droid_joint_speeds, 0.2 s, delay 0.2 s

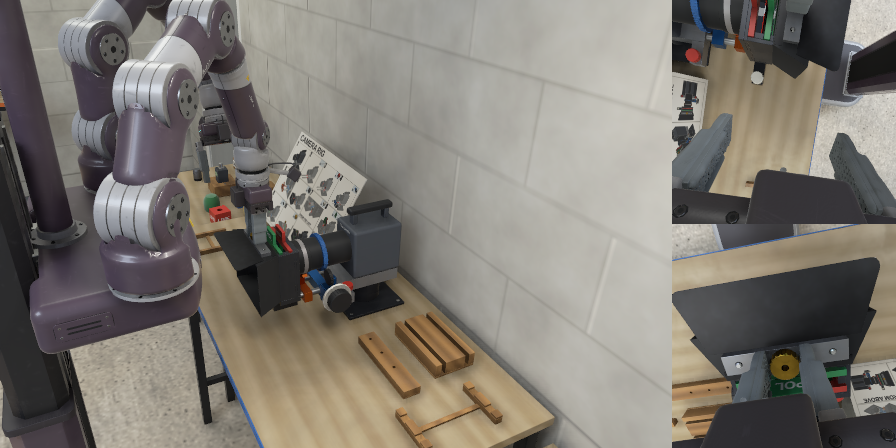R joints -48 27 25 100 0 28 -133, 310 91 243, -1 0 -100, -1 100 0, 30. L joints 33 1 39 110 25 46 -144, 309 270 314, -1 -37 -93, -100 3 0, 94. Torso joints 855. Base. Camera -12 -923 823, 40 79 -47, 89 -45 1

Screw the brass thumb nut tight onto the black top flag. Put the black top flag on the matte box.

[0.00, 0.02, 0.00, -0.02, 0.01, 0.01, 0.92, 0.88, 0.00, 0.00, 0.00, 0.00, 0.00, 0.00, 0.00, 0.00, 0.000, 0.000, 0.000, 0.00]
